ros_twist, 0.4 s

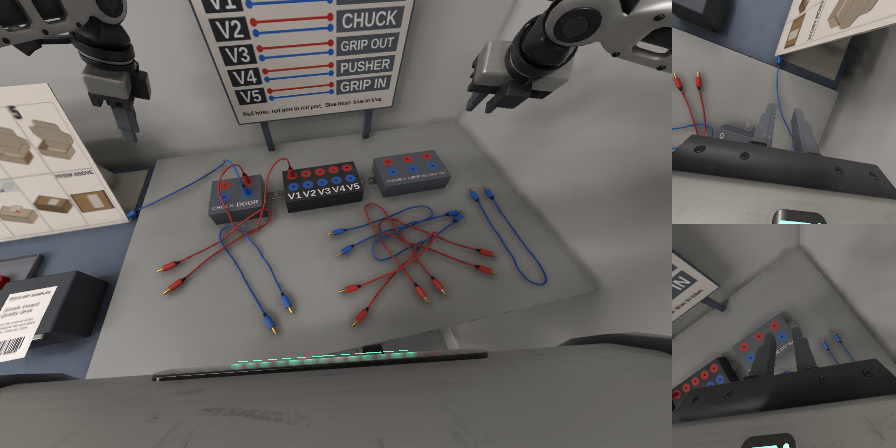R 509 -302 227, 55 -15 -82, -26 -97 0, 24. L 528 379 187, -11 38 -92, 96 27 -1, 23. Base. Head -3 57. Camera 110 -4 460, 54 -3 -84, -6 -100 0

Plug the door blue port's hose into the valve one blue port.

right_twist: {linear: {x: 0.000, y: 0.000, z: 0.000}, angular: {x: 0.00, y: 0.00, z: 0.00}}
right_gripper: {position: 0.024}
left_twist: {linear: {x: 0.010, y: 0.011, z: -0.202}, angular: {x: -0.25, y: -0.12, z: 0.81}}
left_gripper: {position: 0.023}
cmd_vel: {linear: {x: 0.000, y: 0.000}, angular: {z: 0.000}}
head: {pan: 0.00, tilt: 0.00}
